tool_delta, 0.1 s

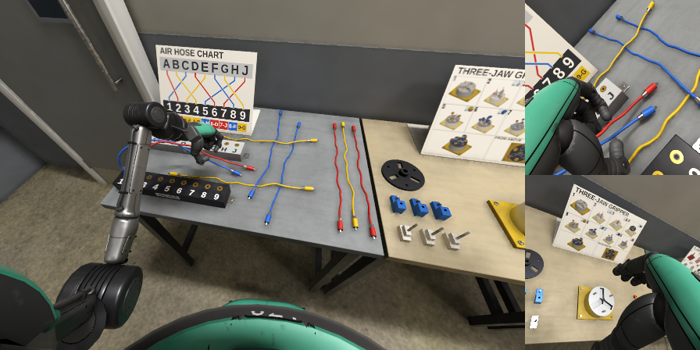R 522 59 152, 0 100 1, 58 -1 82, 96, tips 15 -12 123, 21 106 124, 4 106 125, -13 107 122, -28 104 102. L -152 427 412, 7 100 -4, -52 0 -85, 14, tips 18 -26 106, 17 -67 108, 7 -44 74, -10 -40 66, -21 -39 60. Base. Head 5 48. Camera 551, 0 78 63, 100 0 0

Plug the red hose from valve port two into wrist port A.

R500500500 L533469508504523482501t500501500i500500500m500500500r500500500l500500500 B500500500 E500500
